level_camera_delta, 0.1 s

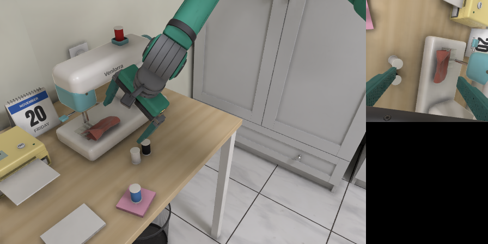R -156 494 631, -44 84 32, -67 -55 50, 128. Camera 634, 0 62 78, 100 -1 0

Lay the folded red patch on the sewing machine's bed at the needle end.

done
